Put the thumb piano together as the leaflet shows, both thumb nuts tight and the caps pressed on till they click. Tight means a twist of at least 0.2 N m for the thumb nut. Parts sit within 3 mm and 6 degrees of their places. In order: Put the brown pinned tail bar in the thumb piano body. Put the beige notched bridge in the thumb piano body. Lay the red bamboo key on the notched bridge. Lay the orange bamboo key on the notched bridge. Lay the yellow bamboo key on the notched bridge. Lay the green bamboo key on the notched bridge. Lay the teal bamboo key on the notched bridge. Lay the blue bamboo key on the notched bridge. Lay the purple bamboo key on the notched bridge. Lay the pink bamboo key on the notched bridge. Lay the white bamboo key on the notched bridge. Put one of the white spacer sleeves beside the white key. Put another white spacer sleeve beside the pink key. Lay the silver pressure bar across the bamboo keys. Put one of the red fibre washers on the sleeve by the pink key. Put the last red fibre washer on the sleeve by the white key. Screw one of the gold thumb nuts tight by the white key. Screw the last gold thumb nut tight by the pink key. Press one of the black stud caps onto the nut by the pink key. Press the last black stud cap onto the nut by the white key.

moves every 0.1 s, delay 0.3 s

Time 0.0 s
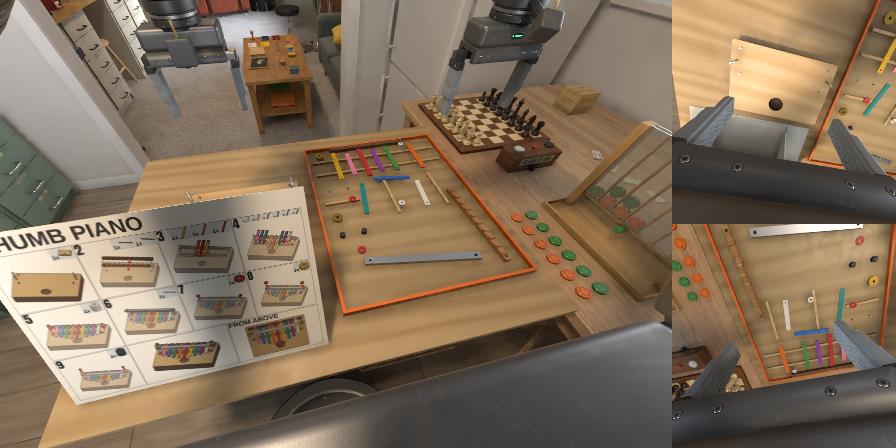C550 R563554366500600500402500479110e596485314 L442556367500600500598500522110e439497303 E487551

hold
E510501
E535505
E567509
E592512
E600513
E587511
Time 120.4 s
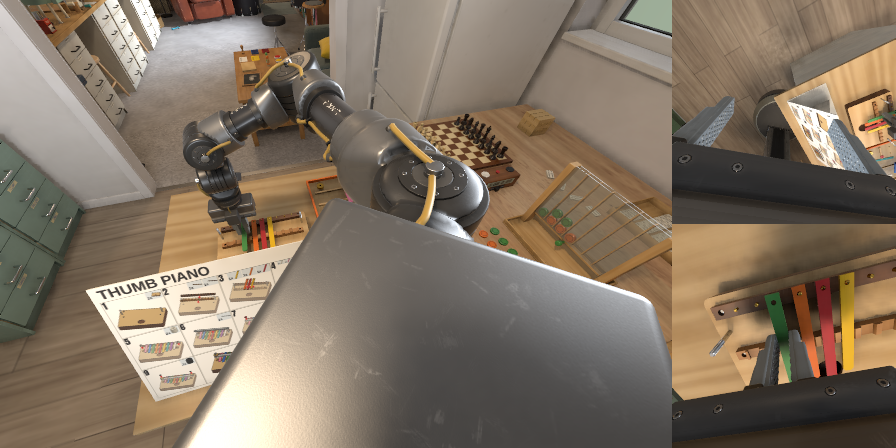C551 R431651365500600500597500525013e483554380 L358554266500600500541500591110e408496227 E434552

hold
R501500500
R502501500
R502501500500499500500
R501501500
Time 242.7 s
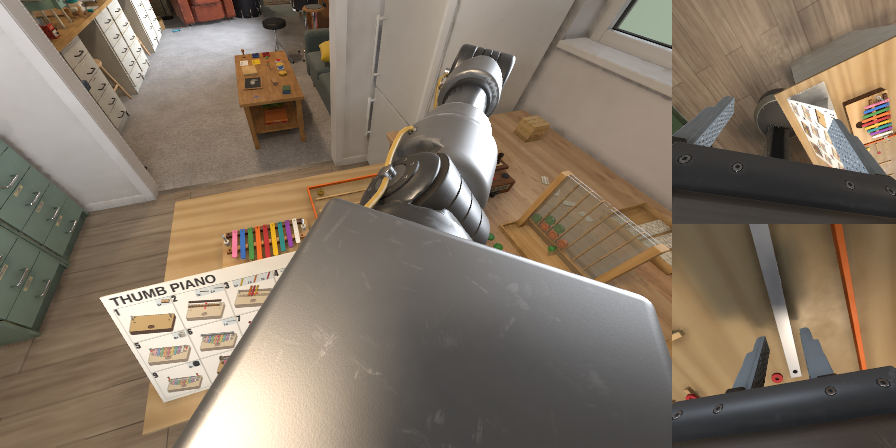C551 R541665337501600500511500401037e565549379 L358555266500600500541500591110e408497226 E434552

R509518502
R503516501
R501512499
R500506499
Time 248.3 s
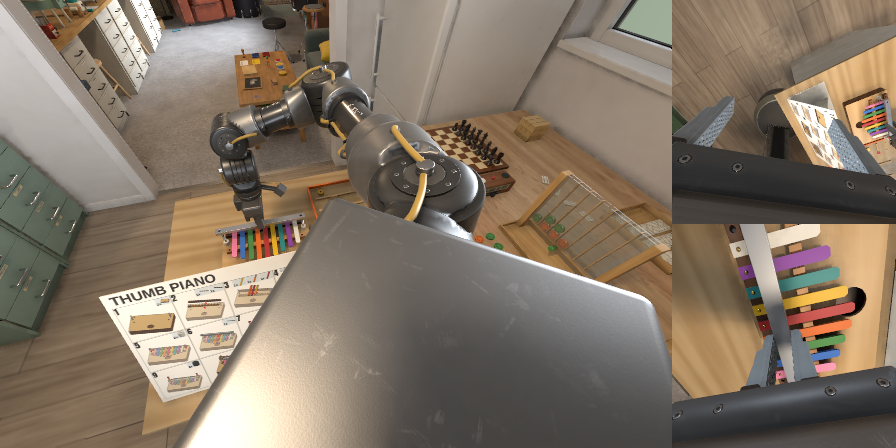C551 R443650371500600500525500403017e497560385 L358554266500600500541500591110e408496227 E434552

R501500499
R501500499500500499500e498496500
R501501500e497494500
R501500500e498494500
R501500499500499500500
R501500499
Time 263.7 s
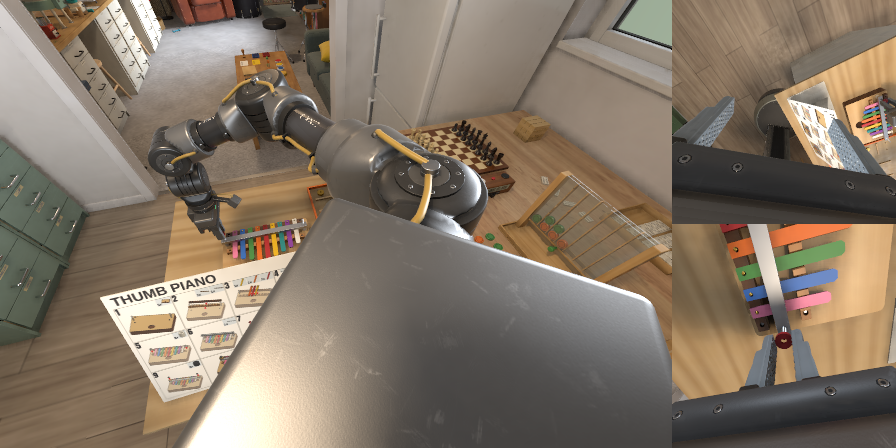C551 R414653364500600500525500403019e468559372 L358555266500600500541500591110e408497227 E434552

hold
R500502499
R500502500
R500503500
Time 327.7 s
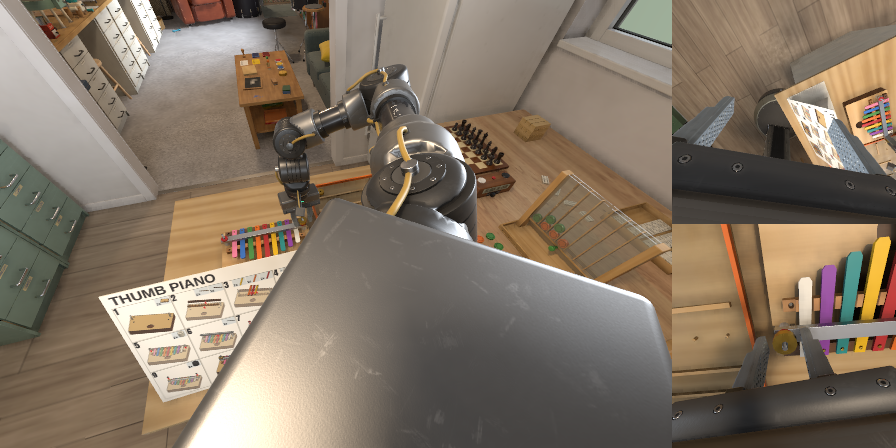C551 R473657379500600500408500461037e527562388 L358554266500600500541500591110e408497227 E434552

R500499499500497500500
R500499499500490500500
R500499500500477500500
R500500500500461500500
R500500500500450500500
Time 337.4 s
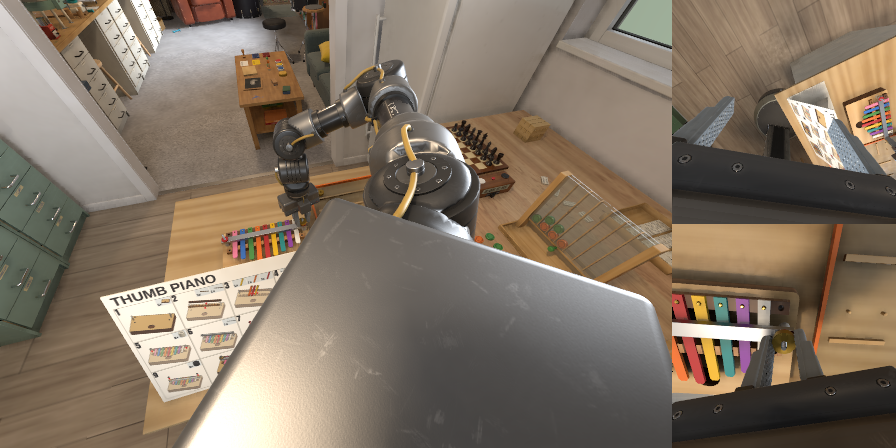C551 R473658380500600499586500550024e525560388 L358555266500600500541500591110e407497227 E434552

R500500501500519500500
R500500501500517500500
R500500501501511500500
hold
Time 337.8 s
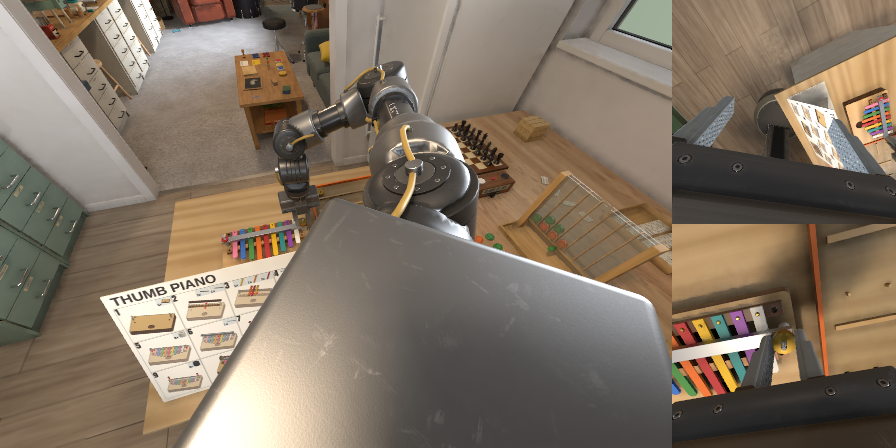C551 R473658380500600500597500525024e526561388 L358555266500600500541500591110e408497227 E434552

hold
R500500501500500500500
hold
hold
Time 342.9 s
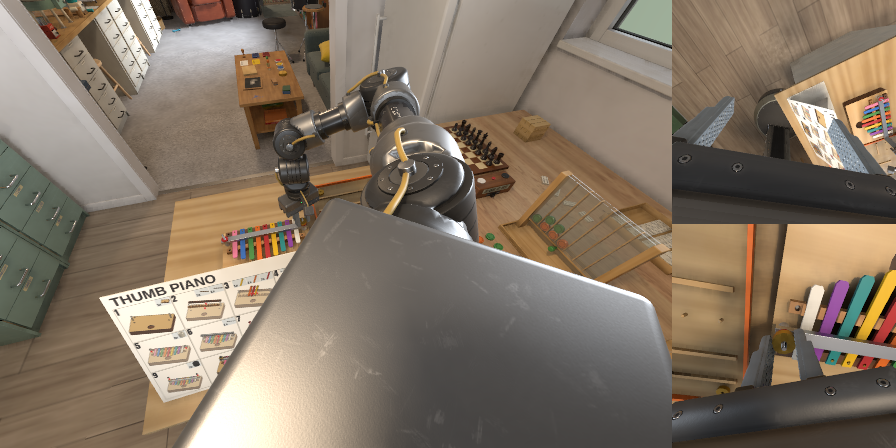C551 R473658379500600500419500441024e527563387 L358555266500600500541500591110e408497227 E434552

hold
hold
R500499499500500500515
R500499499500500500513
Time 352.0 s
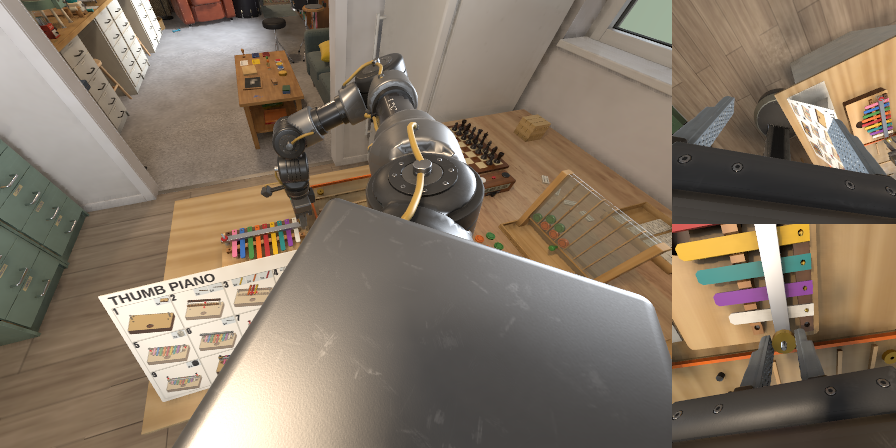C551 R473657380500600500467500594026e525558389 L358554266500600500541500591110e408497227 E434552

R499501500500515500500
R499501500500518501500
R500500500500519501500
R500500500500519500506
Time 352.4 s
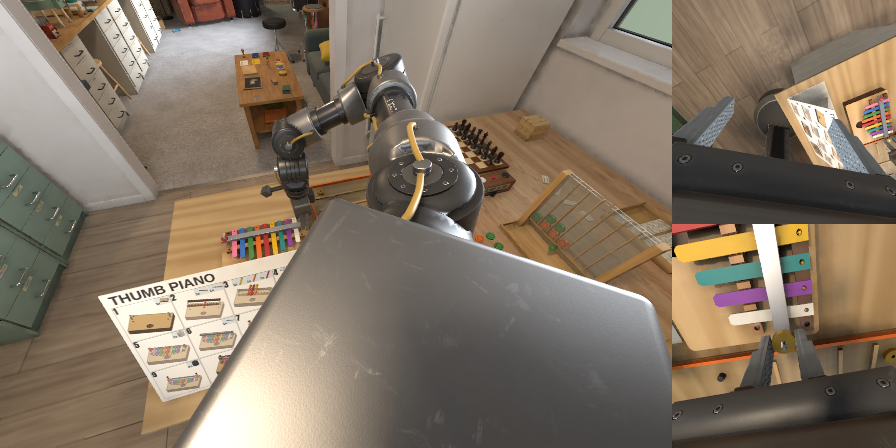C551 R473657379500600500471500596026e524558389 L358554266500600500541500591110e408497227 E434552

R500500500500519500500
R501500500500519500506
R501500500500518500500
R501500500500511500500
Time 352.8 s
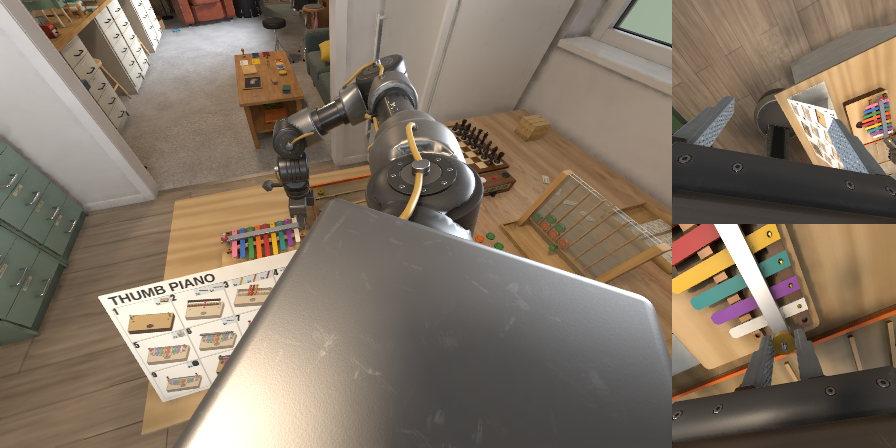C551 R473657379500600500497500600025e525558388 L358554266500600500541500591110e408496227 E434552

hold
hold
R501500500500508500500
R501499500500516499500
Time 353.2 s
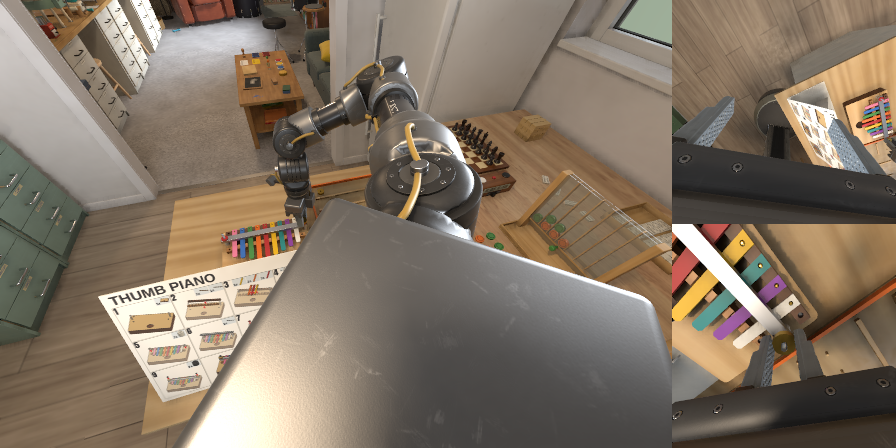C551 R473657380500600500520500598024e526559388 L358554266500600500541500591110e409496227 E434552

R501499500500519499500
R500499500500519500500
R500499500500519500500
R501499500500519500500
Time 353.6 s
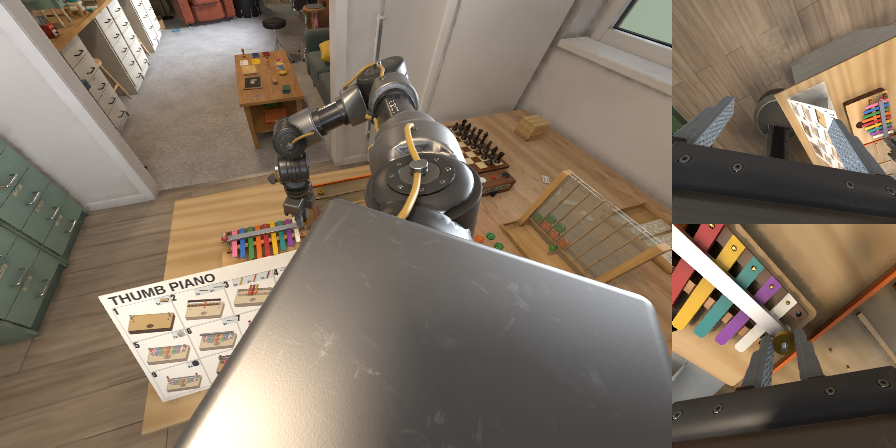C551 R473657380500600500532500595024e526559388 L358554266500600500541500591110e408496227 E434552

R501499500500519500500e499497500
R501499500500518500500
R500499500500511500500
hold
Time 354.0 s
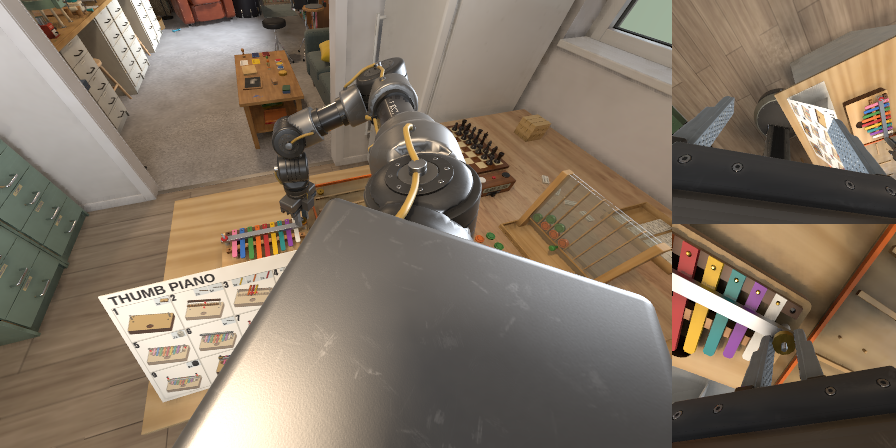C551 R473657380500600500557500582024e526559388 L358554266500600500541500591110e408496227 E434552

R500499500500501500500
hold
hold
hold
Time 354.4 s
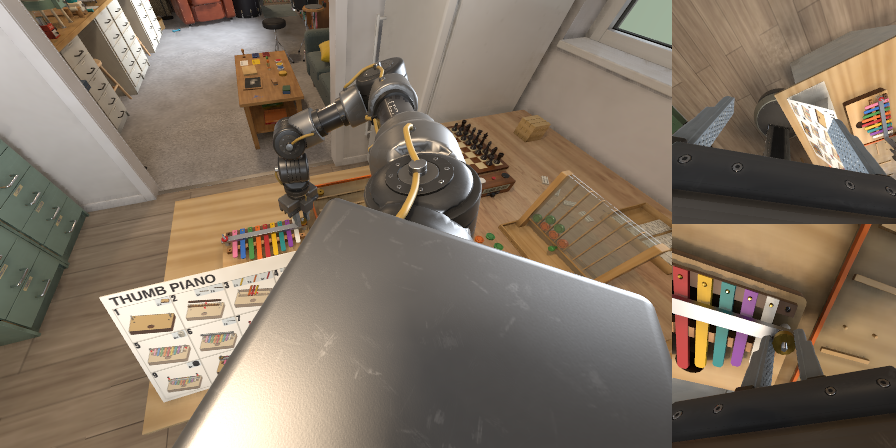C551 R473657380500600500570500572024e525559388 L358554266500600500541500591110e408497227 E434552

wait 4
R500498499
hold
R500499499500504500500
R500499500500511500500
R500499500500517500500
R500499500500519500500
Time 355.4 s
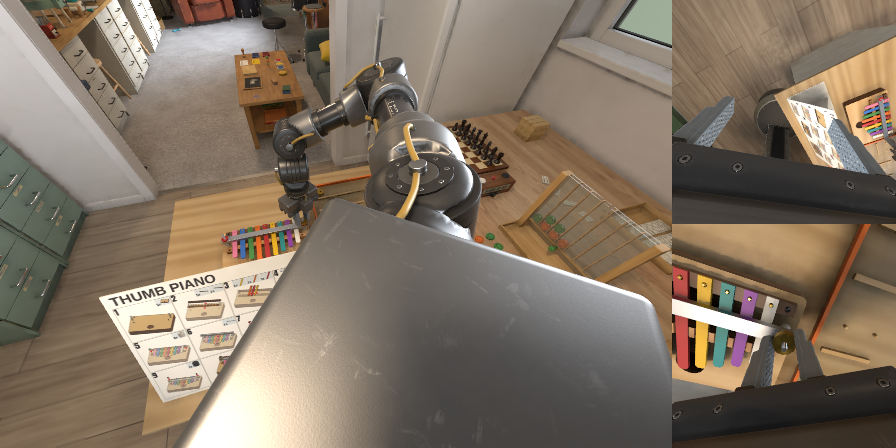C551 R473657379500600500570500571024e525559388 L358554266500600500541500591110e408497227 E434552

R500499500500519500500
R500499500500519500500
R500499500500519500500
R500499500500520500500
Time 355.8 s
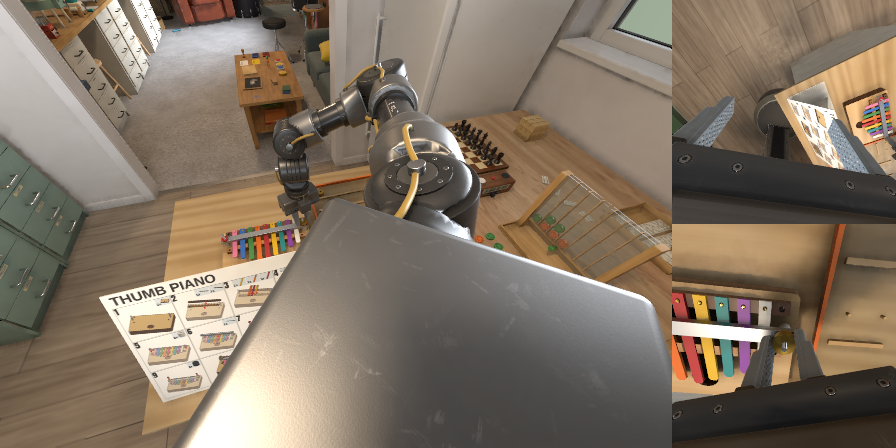C551 R473657380500600500585500552024e526560388 L358554266500600500541500591110e408497227 E434552

R500499500500515500500
R500499500500508500500
hold
hold
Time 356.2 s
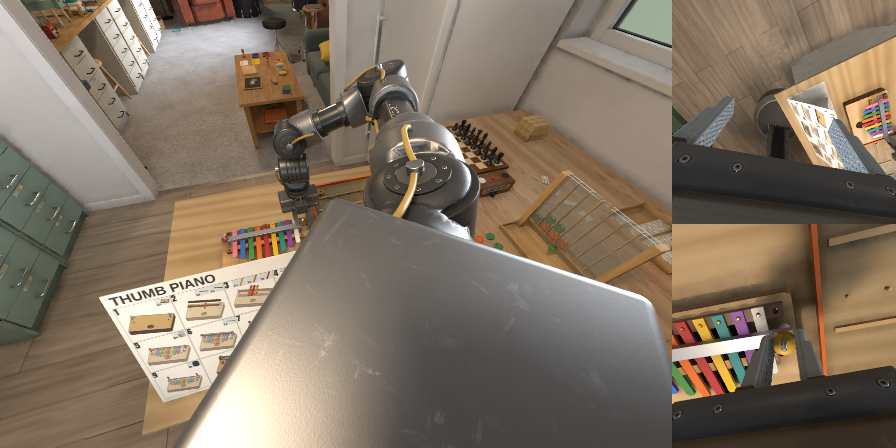C551 R473657380500600500596500527024e526560388 L358554266500600500541500591110e408497227 E434552

R500499500500507500500
R500499499500515500500
R500499500500519500500
R499499500500519500500
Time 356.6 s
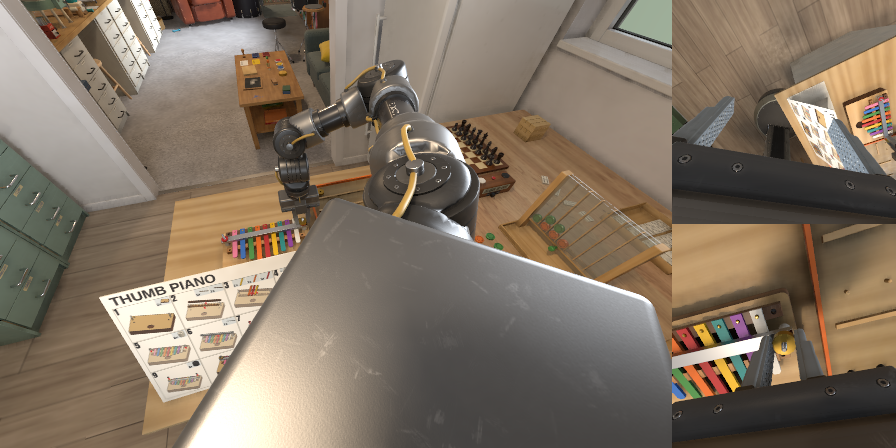C551 R473657380500600500597500522024e526560388 L358554266500600500541500591110e408497227 E434552

R499499500500519500500
R500499499500519500500
R500499499500519500500
R500499499500518500500
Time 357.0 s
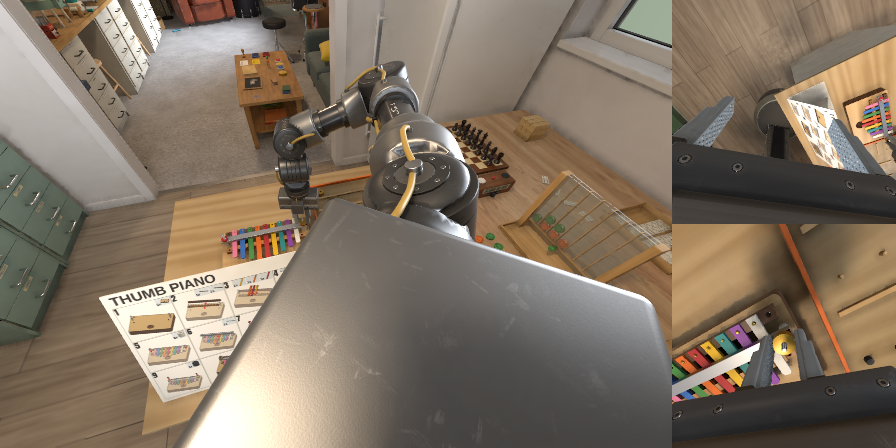C551 R473657380500600500600500496024e526560388 L358554266500600500541500591110e408497227 E434552

R500499499500511500500
R499499499500504500500
hold
hold
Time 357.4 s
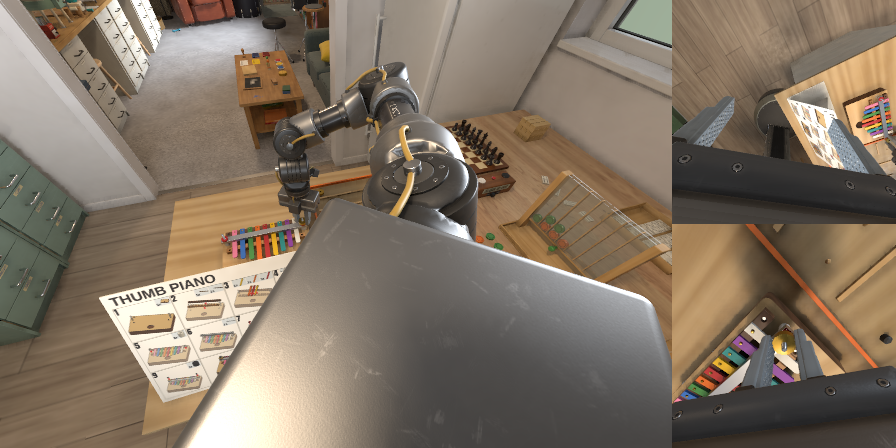C551 R473657380500600500595500470024e526561388 L358554266500600500541500591110e408497227 E434552

hold
R500499499500508500500e498496501
R500499499500515500500e498496501
R499499499500519500500 Le499498498
R499499499500519500500
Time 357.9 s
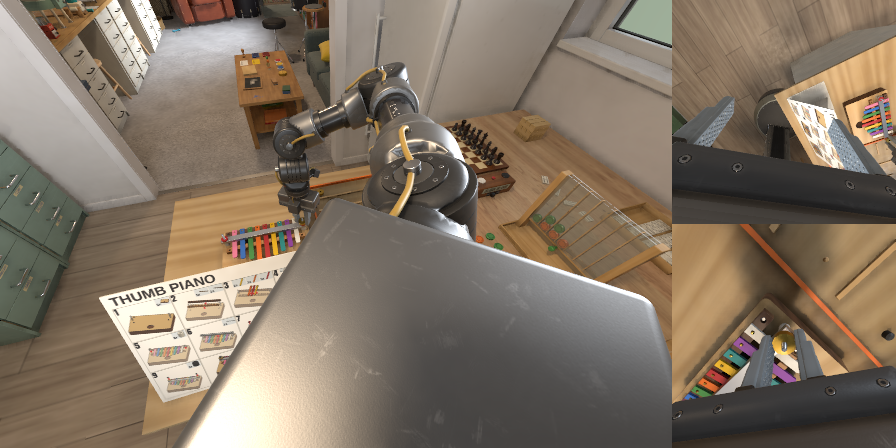C551 R473657380500600500595500468024e526561388 L358554266500600500541500591110e408497227 E434552

R499499499500519500500
R500499499500519500500
R499499499500519500500
R499499499500518500500
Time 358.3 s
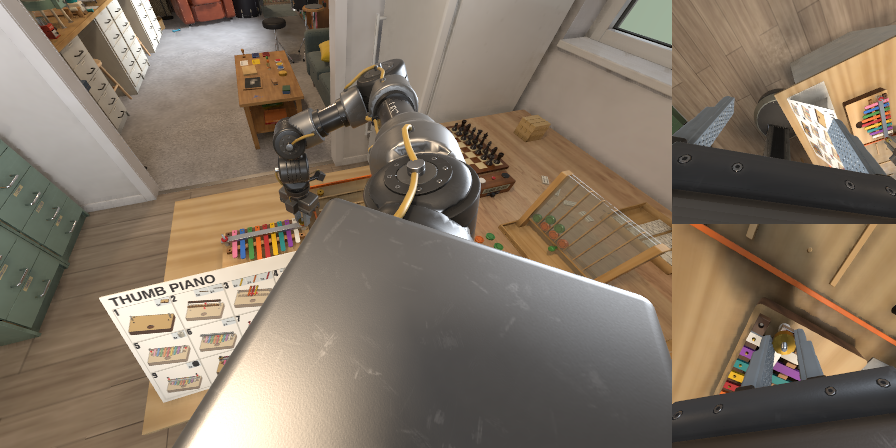C551 R473658380500600500583500444024e526560388 L358554266500600500541500591110e408496227 E434552

R499499499500512500500
hold
hold
hold
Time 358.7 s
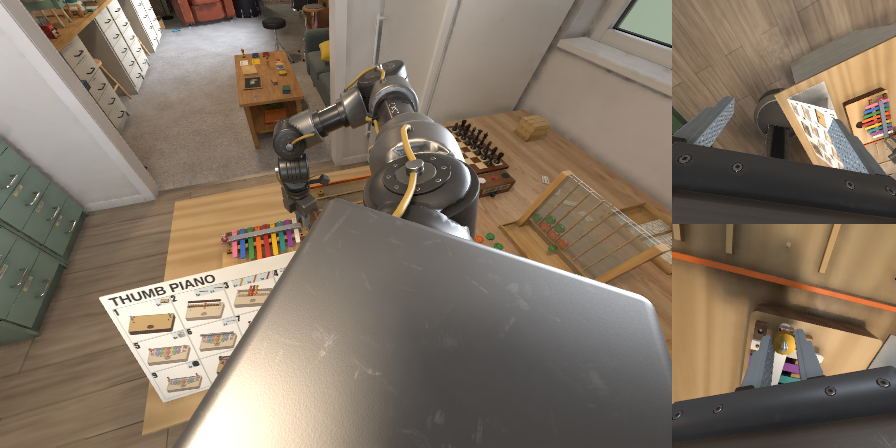C551 R473657380500600500565500424024e526560388 L358554266500600500541500591110e408496227 E434552

R499499499500507500500
R499499499500515500500
R499499499500519500500
R499499499500519501500
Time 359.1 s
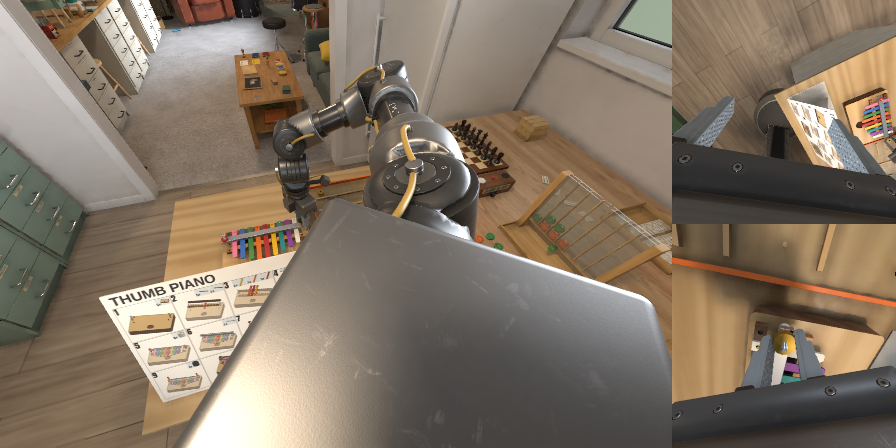C551 R473657380500600500563500422024e526560388 L358554266500600500541500591110e408496227 E434552

R499499499500519501500
R499499499500519500500
R499499499500519500500
R499499500500518500500
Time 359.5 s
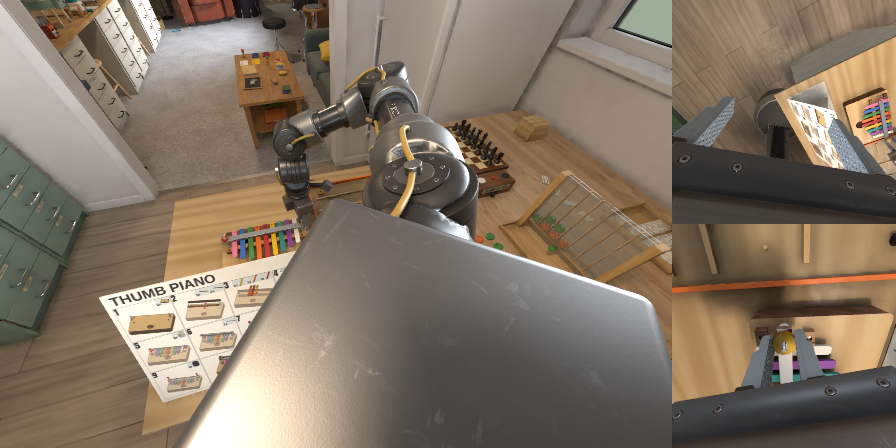C551 R473658380500600500540500408024e526561388 L358554266500600500541500591110e408496227 E434552

R499499500500511501500
hold
R499499500500501500500
hold
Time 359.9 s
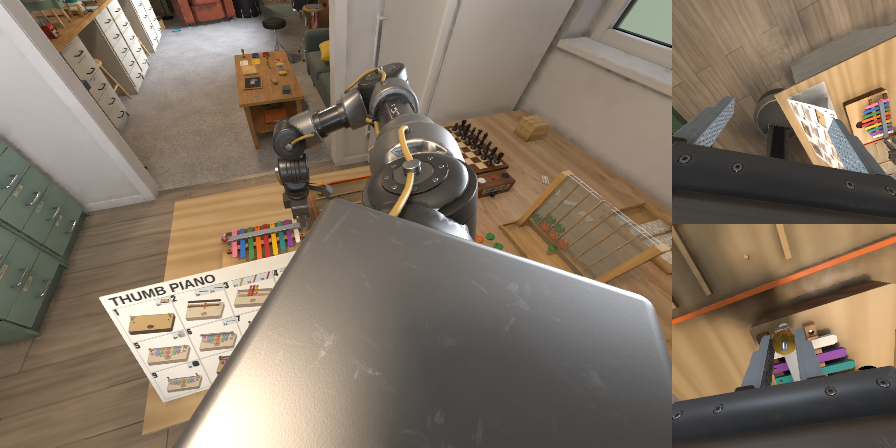C551 R473658380500600500515500401024e526561388 L358554266500600500541500591110e408496227 E434552

hold
hold
R499499499500507500500
R499499499500515500500
R499499499500519501500
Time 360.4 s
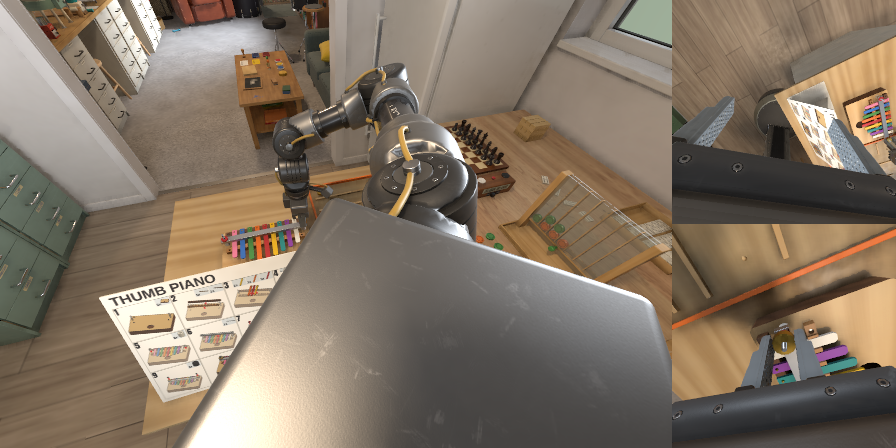C551 R473657380500600500513500401024e526561388 L358554266500600500541500591110e408496227 E434552

R499499499500519501500
R500499499500519500500
R500499499500520500500
R500499499500520500500
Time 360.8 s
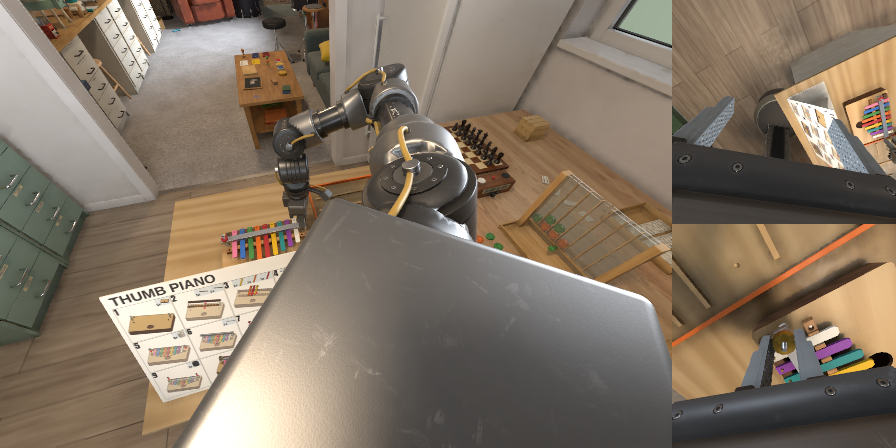C551 R473658380500600500496500400024e526562388 L358554266500600500541500591110e408496227 E434552

R500499499500518500500
R500499500500511500500
hold
hold
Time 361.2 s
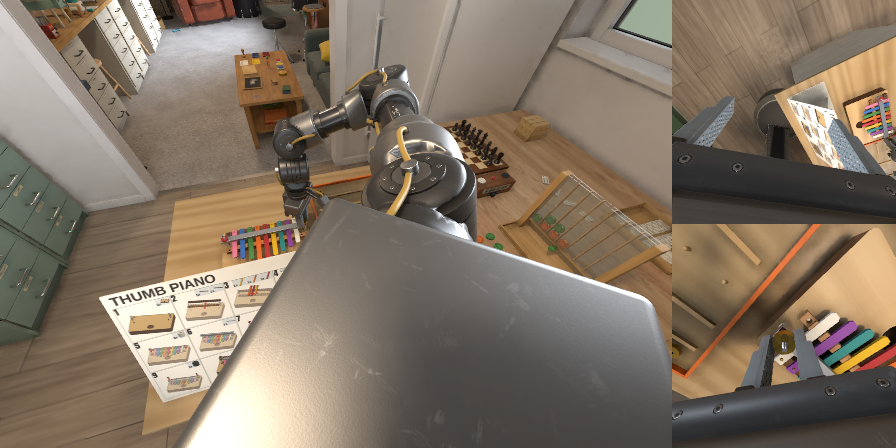C551 R473658379500600500468500405024e527562388 L358554266500600500541500591110e408496227 E434552

hold
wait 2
R499499500500508500500
R499499500500515500500
R499499500500519500500
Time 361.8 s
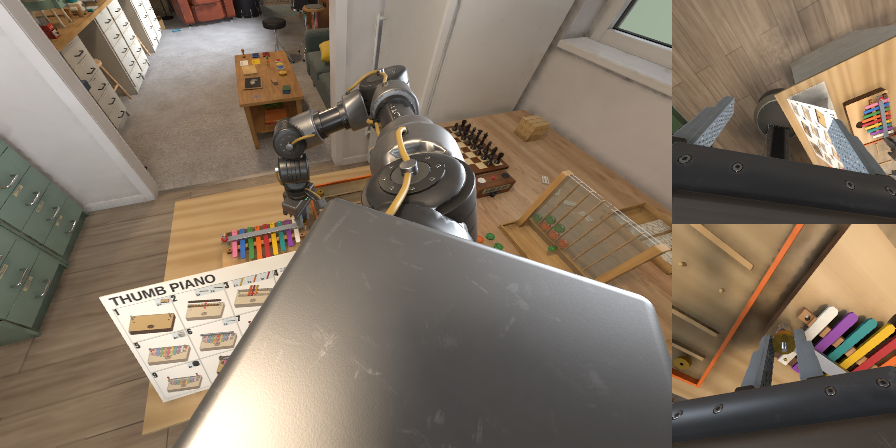C551 R473658379500600500459500409024e527562388 L358554266500600500541500591110e408496227 E434552

R500499500500519500500
R500499499500519500500
R500499499500519500500
R500499499500519500500
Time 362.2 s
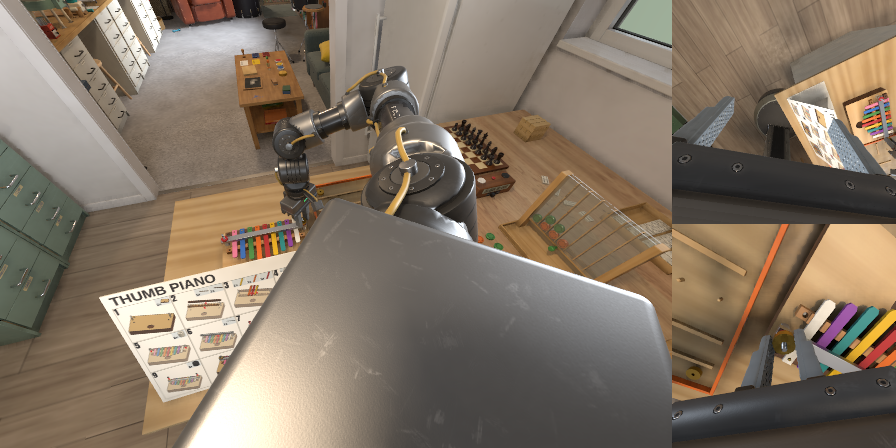C551 R473658379500600500443500417024e527563388 L358554266500600500541500591110e408496227 E434552

R500499499500518500500
R500499499500512500500
hold
hold
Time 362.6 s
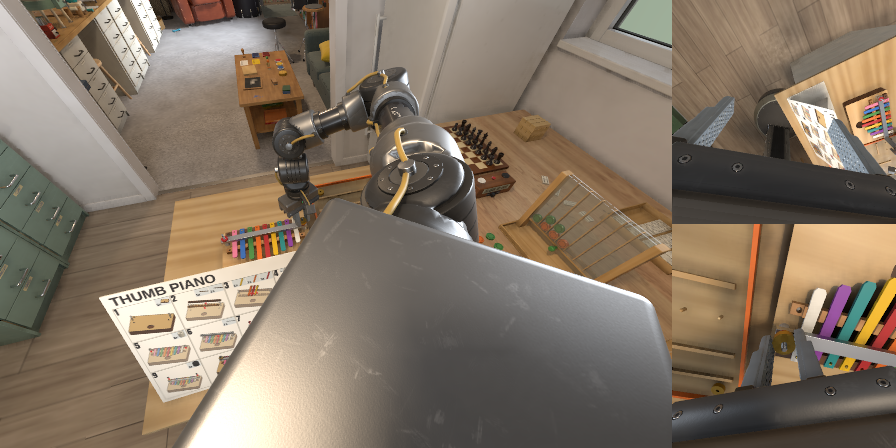C551 R473658379500600500423500436024e527563387 L358554266500600500541500591110e408496227 E434552

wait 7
R501499499500500500514
R501499499500500500513
hold
R500499499
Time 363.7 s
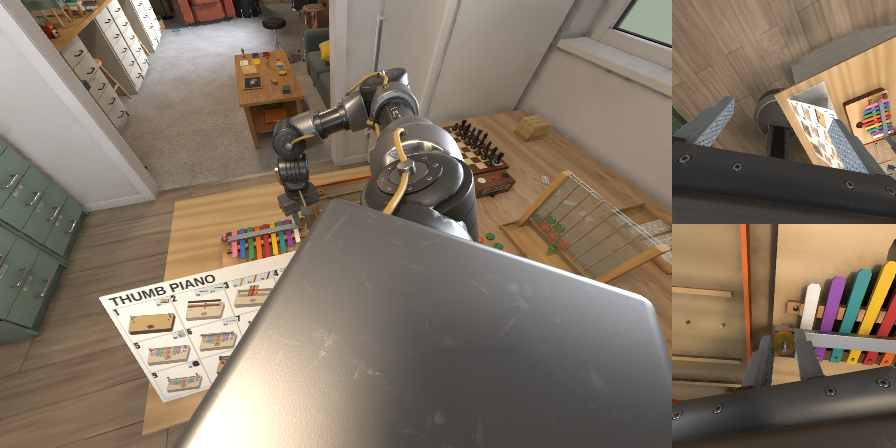C551 R473658379500600500417500445024e527563387 L358554266500600500541500591110e408496227 E434552

hold
R500499500
R500499500500496500500
R500499500500490500500e499496501
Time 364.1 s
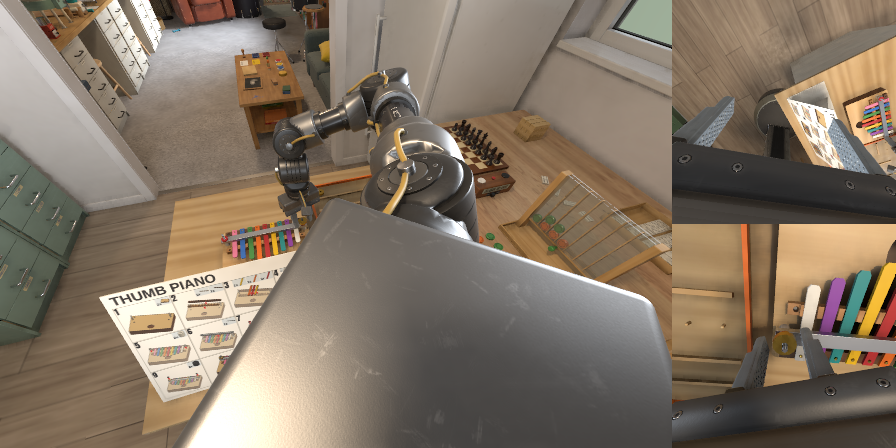C551 R473657379500600500417500445037e527563388 L358554266500600500541500591110e408496227 E434552

R500499500500477500500e499495501
R500499500500460500500
R500500499500448500500
R500501499500445500500
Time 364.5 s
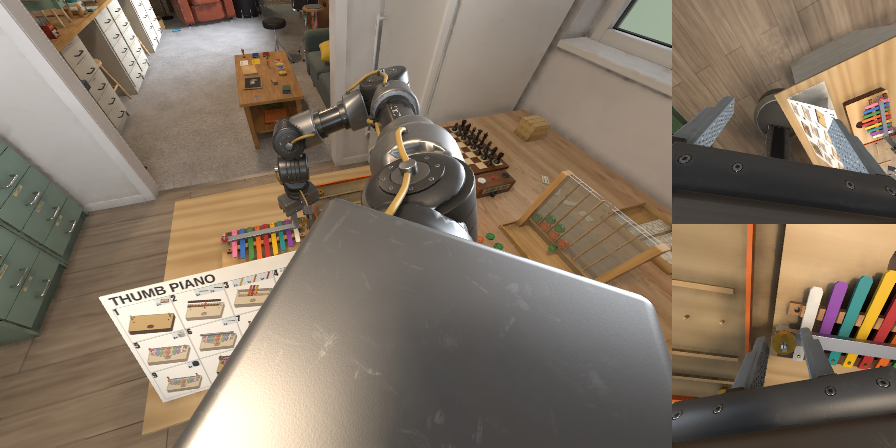C551 R473657379500600500423500436037e527562388 L358554266500600500541500591110e408496227 E434552

R500500500500444500500
R500500500500444500500
R500500500500444500500
R500499500500445500500e499495501
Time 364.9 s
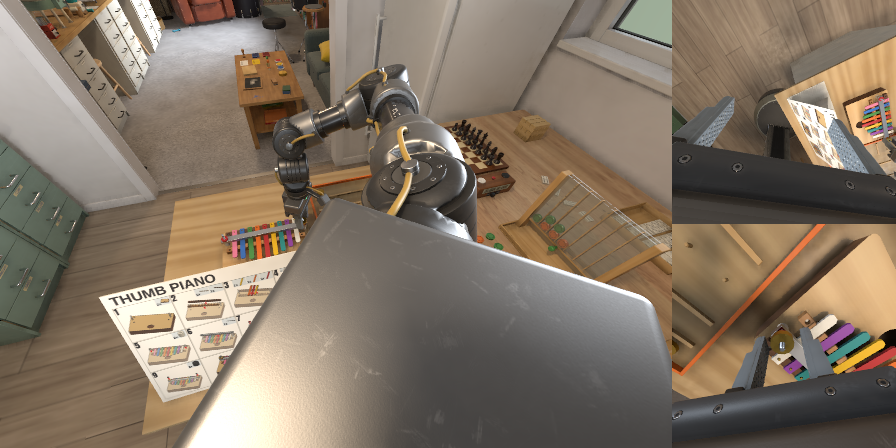C551 R473657379500600500485500401037e527562388 L358554266500600500541500591110e408496227 E434552

R500499500500444500500
R500499500500444500500
R500500500500444500500
R500500500500445500500
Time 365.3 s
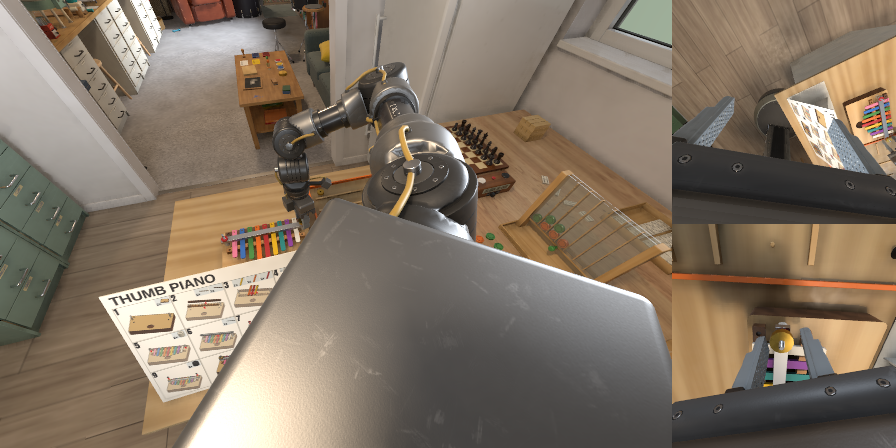C551 R473657379500600500561500421037e526561388 L358554266500600500541500591110e408496227 E434552

R500500499500445500500
R500500499500444500500e499496501
R500500500500444501500e499494501
R500499500500445501500e500497500
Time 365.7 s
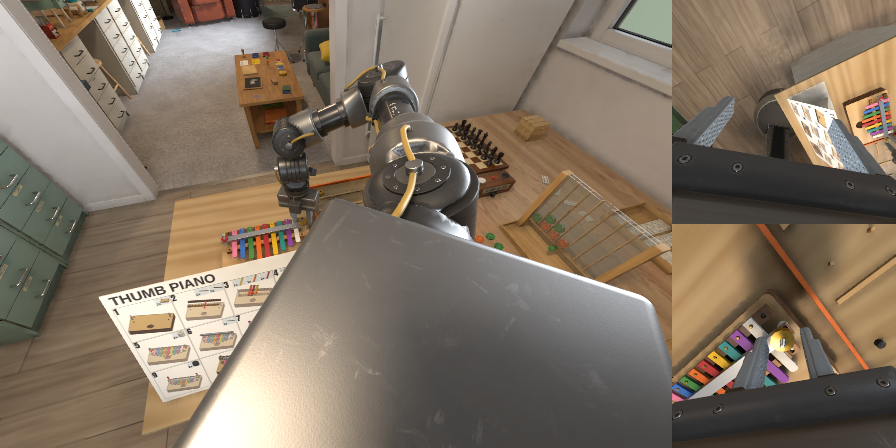C551 R473657379501600500599499490037e526560388 L358554266500600500541500591110e408496227 E434552

R501499500500444500500e500499500
R500500500500444500500e499499500
R499500500500444500500e499499500
R500500500500444500500e499498500
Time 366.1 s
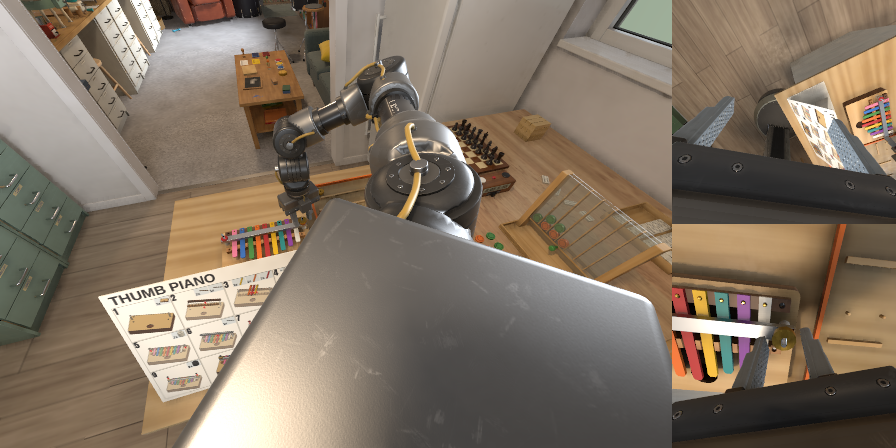C551 R473657379500600500576500565037e526559388 L358554266500600500541500591110e408496227 E434552

R501500499500444500500e500498500
R500500499500444500500e500499500
R500499500500445500500e499498500
R500500500500445500500e499497501
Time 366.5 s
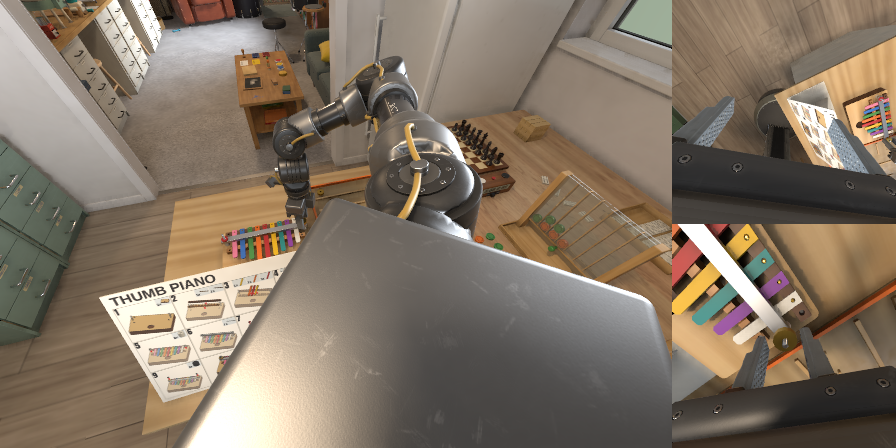C551 R473657379500600500516500599037e525559388 L358554266500600500541500591110e408496227 E434552

R500499500500444500500
R500499500500444500500
R500499500500453500500
R500500500500468500500
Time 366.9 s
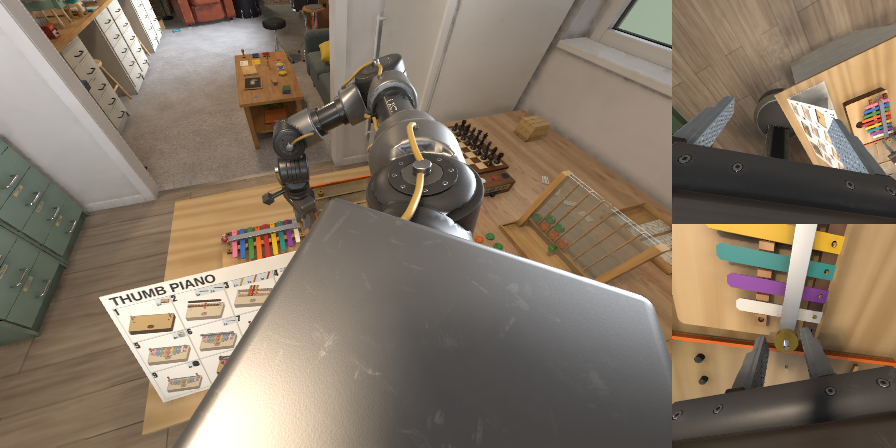C551 R473657379500600500432500573037e525557388 L358554266500600500541500591110e408496227 E434552

R500500499500482500500
hold
hold
hold
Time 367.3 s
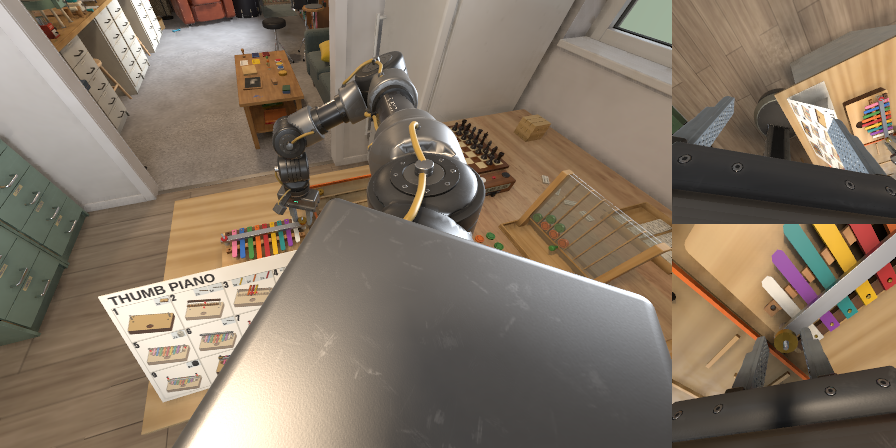C551 R473656379500600500403500523037e525557388 L358554266500600500541500591110e408496227 E434552

hold
hold
R500500501
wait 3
R500501500
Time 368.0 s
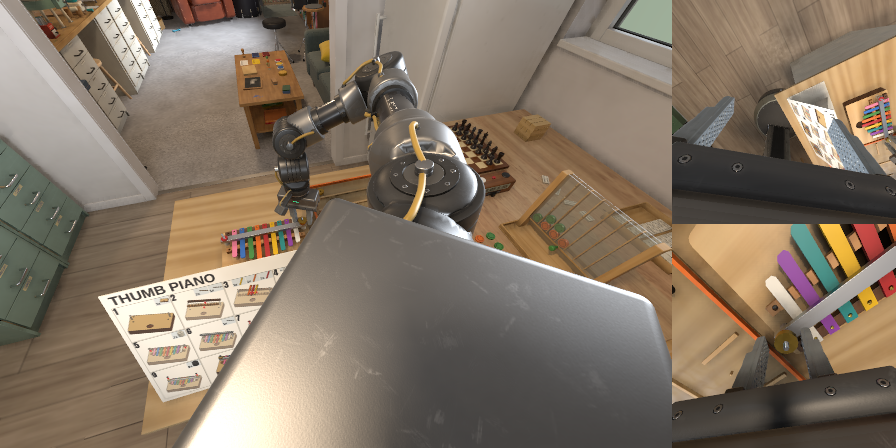C551 R473656379500600500402500520037e525557388 L358554266500600500541500591110e408496227 E434552

R499502501500500500496
hold
R499501500500500500496
R500500500500500500496
hold
